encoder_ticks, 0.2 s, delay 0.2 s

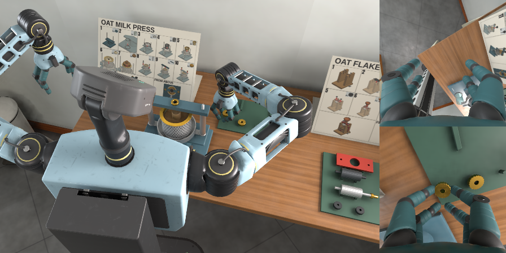R joints 93 49 -107 96 -90 75 -16, 497 -234 42, 0 0 -100, -47 -88 0, 24, tips 19 -20 131, 19 20 131, -19 11 128, -19 -11 129. L joints 110 74 -85 111 -75 111 3, 402 328 270, 0 0 -100, 79 -61 0, 84, tips 18 50 131, 19 -50 131, -19 -50 131, -19 50 131. Torso joints 691. Base. Camera -347 -228 1083, 59 9 -80, 13 -99 -2
3105,2609,832,3136,1028,2902,1869,24,19,-20,131,19,20,131,-19,11,128,-19,-11,129,3303,2885,1082,3314,1194,3308,2079,84,18,50,131,19,-50,131,-19,-50,131,-19,50,131,691,0,0,2048

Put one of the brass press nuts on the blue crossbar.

3198,2536,889,3161,1108,3009,1415,9,19,-15,130,19,11,129,-19,10,129,-19,-11,129,3303,2885,1082,3314,1193,3307,2079,83,18,50,131,19,-50,132,-19,-50,131,-19,50,131,691,0,0,2048
